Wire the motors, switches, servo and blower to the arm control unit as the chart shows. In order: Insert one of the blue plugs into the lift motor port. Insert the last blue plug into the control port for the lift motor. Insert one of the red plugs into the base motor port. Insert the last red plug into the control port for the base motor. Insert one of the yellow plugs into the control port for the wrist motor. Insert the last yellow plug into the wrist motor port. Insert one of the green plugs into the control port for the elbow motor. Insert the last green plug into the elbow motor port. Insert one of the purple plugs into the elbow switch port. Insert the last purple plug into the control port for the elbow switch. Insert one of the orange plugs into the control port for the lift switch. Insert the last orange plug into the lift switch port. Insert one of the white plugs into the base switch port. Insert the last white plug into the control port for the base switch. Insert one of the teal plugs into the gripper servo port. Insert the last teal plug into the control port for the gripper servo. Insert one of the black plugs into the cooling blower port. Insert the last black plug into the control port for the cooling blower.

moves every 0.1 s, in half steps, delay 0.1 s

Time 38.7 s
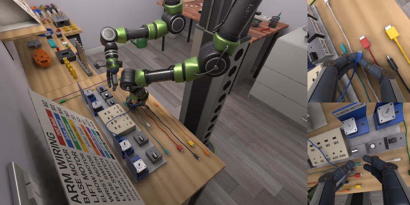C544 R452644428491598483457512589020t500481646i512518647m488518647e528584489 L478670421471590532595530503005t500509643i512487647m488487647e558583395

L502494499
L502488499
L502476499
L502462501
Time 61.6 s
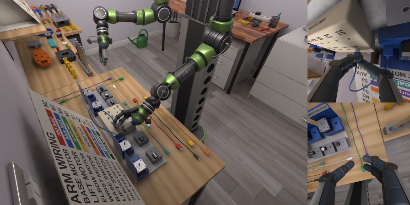C544 R432637476489598486461508592020t500481646i512518647m488518647e513585529 L465655376417555499506507400000t500506644i512501643m488486649e573585441

L502506499t500487493i500504498m500521491
L502508501t500485492i500506497m500523490
L502510501t500482490i500508496m500525488
Lt500480489i500509495m500527487
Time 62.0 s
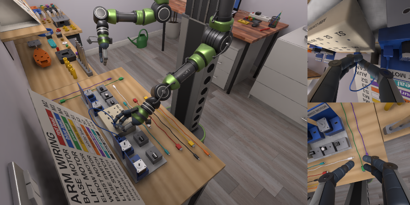C544 R432637476489598486461508592020t500481646i512518647m488518647e513585529 L465655375416554499506507400000t500506644i512501643m488487649e572585440

Lt500478487i500511494m500529486
L502510501
hold
hold
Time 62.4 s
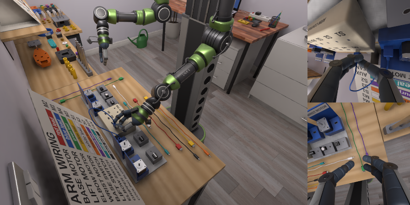C544 R432637476489598486461508592020t500481646i512518647m488518647e513585529 L465655375416554499506507400000t500506643i512502642m488486649e572585440

L502502499500500500500
L502492499
L502480499
L502466499499500498500t500480489i500508496m500527487
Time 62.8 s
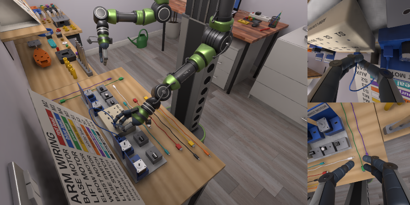C544 R432637476489598486461508592020t500481646i512518647m488518647e513585529 L465654375416554499506508400000t500506643i512502642m488486649e573585441

L508456506499498490500t500486493i500503498m500523490
L515452516498500480500t500492496i500499500m500518492
L528458535500502466500
L538468549501504454500t500490495i500502499m500519492
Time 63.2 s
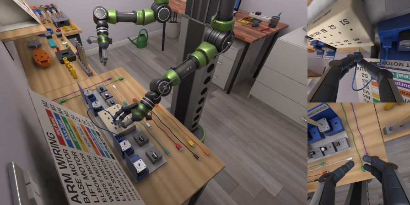C544 R432637476489598486461508592020t500481646i512518647m488518647e513585529 L467647377420560498507506400000t500506644i512501643m488486649e577585443

L551480564503506443500t500487494i500504499m500521491
L559488570507508435500t500485492i500506498m500523490
L566500574511510432500t500482490i500508496m500525488
L566510572514510429500t500480489i500509495m500527487
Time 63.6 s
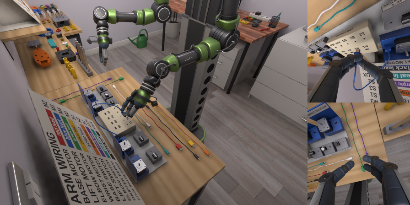C544 R432637476489598486461508592020t500481646i512518647m488518647e513585529 L478645389451587503505507400000t500506644i512502643m488487649e581584443

L559528563516508428500t500478487i500511494m500529486
L549546552518506428500m500529485
L536562537522504428500
L525568528524502428500
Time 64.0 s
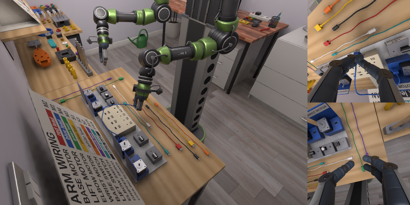C544 R432637476489598486461508592020t500481646i512518647m488518647e513585529 L488651398487598512505513401000t500505643i512503642m488486649e573585438

L519560521525500430500
L517544520523500430500
L515522523522500435500
L515508523521500439500
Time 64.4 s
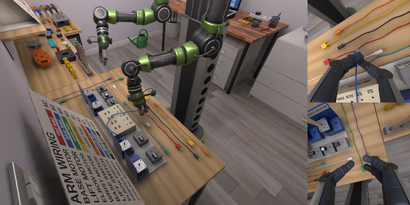C544 R432637476489598486461508592020t500481646i512518647m488518647e513585529 L492661403529592526512523403000t500505643i512503642m488486649e551585431

L512504519516500449500
L509508514513500460500
L505520509508500477500t500480488i500508495m500527486
L504534505505500488500t500486493i500504498m500523490
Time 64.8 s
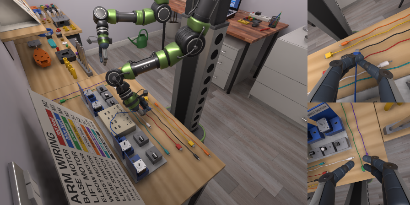C544 R432637476489598486461508592020t500481646i512518647m488518647e513585529 L495662406556575534520528406000t500505643i512503642m488486649e536580426

L503540503t500492496i500499500m500518492
L502536501t500490496i500501500m500519492
L502528501t500487494i500503499m500521491
L502520501t500487493i500504498m500522490
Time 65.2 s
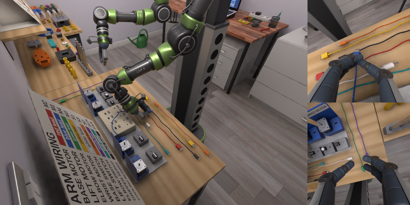C544 R432637476489598486461508592020t500481646i512518647m488518647e513585529 L495668407558574535521528406000t500506644i512501643m488487649e530578425

Lt500493496i500498500m500515493
Lt500506500i500487503m500502496
Lt500515502i500479504m500494497
Lt500517502i500481504m500492498
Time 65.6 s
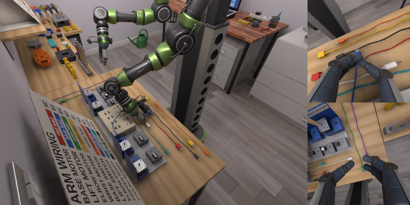C544 R432637476489598486461508592020t500481646i512518647m488518647e513585529 L495670407557574535521528406000t500508644i512498643m488486648e529578425

L502500499t500515501i500485502m500491499
Lt500506500i500493500m500495500
Lt500501500i500497500
L502498501t500500501
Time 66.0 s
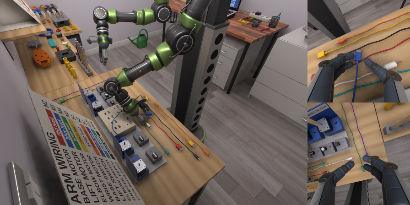C544 R432637476489598486461508592020t500481646i512518647m488518647e513585529 L495670407557574535521528406027t500523645i512479646m488479646e529578425

L500490500
L499478498
L492460494m500501500
L484448490
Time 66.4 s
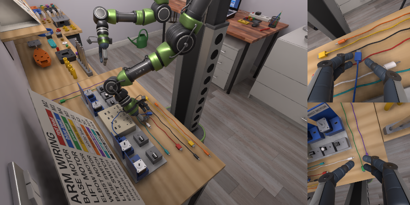C544 R432637476489598486461508592020t500481646i512518647m488518647e513585529 L494668406557574535521528406027t500523646i512479646m488478646e531579425

L482448489
L484458490
L491474492
hold
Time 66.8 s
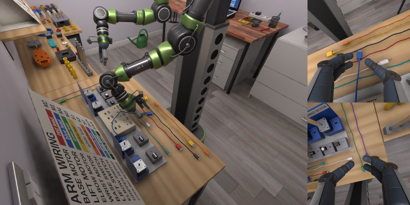C544 R432637476489598486461508592020t500481646i512518647m488518647e513585529 L491659404557574535521528406026t500523646i512479646m488479646e532579425

L500496500
hold
hold
hold
L509508503499494504500
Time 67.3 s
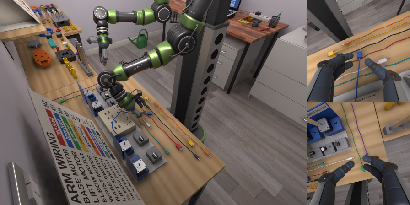C544 R432637476489598486461508592020t500481646i512518647m488518647e513585529 L491659404557574535521528406026t500523646i512479646m488479646e531579425

L519518507499488509500
L531532512496482514500
L534540515497478518500
L529544512496482514500
